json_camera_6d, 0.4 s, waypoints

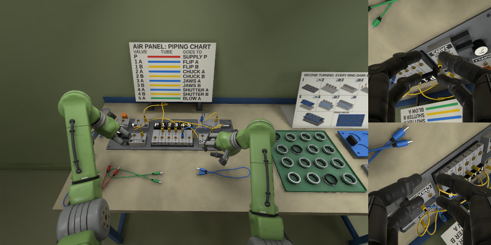R 111 104 732, -43 28 86, -79 -58 -21, 18, tips 19 -17 147, 18 17 146, -18 17 146, -18 -17 147. L -252 60 729, 21 43 88, -82 -41 40, 22, tips 18 19 146, 18 -19 147, -18 -19 146, -18 19 147. Base. Head 0 46. Camera 743, 0 -70 -72
{"right": {"position": [0.111, 0.104, 0.732], "rotation": [-0.439, 0.767, -0.468, -0.790, -0.577, -0.206], "gripper": 0.018, "thumb": [0.019, -0.017, 0.147], "index": [0.018, 0.017, 0.146], "middle": [-0.018, 0.017, 0.146], "ring": [-0.018, -0.017, 0.147]}, "left": {"position": [-0.252, 0.060, 0.729], "rotation": [-0.529, 0.807, -0.262, -0.821, -0.409, 0.397], "gripper": 0.022, "thumb": [0.018, 0.019, 0.146], "index": [0.018, -0.019, 0.147], "middle": [-0.018, -0.019, 0.146], "ring": [-0.018, 0.019, 0.147]}, "base": [0.000, 0.000, 0.000], "head": [0.000, 0.798]}

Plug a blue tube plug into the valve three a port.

{"right": {"position": [0.115, 0.110, 0.744], "rotation": [-0.560, 0.591, -0.580, -0.632, -0.758, -0.162], "gripper": 0.019, "thumb": [0.019, -0.017, 0.147], "index": [0.018, 0.016, 0.146], "middle": [-0.018, 0.017, 0.146], "ring": [-0.018, -0.017, 0.146]}, "left": {"position": [-0.252, 0.060, 0.729], "rotation": [-0.529, 0.807, -0.262, -0.821, -0.410, 0.397], "gripper": 0.022, "thumb": [0.018, 0.018, 0.146], "index": [0.018, -0.019, 0.147], "middle": [-0.018, -0.020, 0.146], "ring": [-0.018, 0.020, 0.146]}, "base": [0.000, 0.000, 0.000], "head": [0.000, 0.799]}
